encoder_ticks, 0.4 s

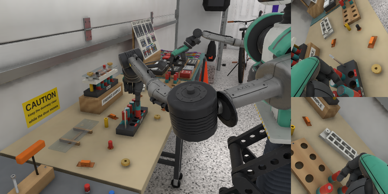R joints -28 70 44 104 86 -65 -17, 433 -490 957, 0 0 -100, 96 27 0, 17, tips 15 24 124, 15 69 125, 7 44 74, -10 40 66, -21 39 60. L joints 78 33 -71 91 88 -64 -23, 519 4 947, 0 0 -100, -26 97 0, 6, tips 17 -32 124, 16 -61 125, 6 -45 63, -10 -43 56, -22 -41 51. Torso joints 257. Base. Camera 278 766 1298, 24 -89 -38, -96 -27 0
1725,2841,2549,3233,3024,1305,1854,17,15,24,124,15,69,125,7,44,74,-10,40,66,-21,39,60,2933,2423,1238,3080,3053,1323,1785,6,17,-32,124,16,-61,125,6,-45,63,-10,-43,56,-22,-41,51,257,0,0,2048

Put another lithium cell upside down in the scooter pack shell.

1723,2844,2508,3229,3013,1347,1862,17,15,24,124,15,69,125,6,43,74,-10,40,66,-21,39,59,2933,2408,1237,3052,3057,1318,1772,0,20,-59,113,21,-33,112,6,-44,63,-11,-42,56,-21,-41,51,257,0,0,2048
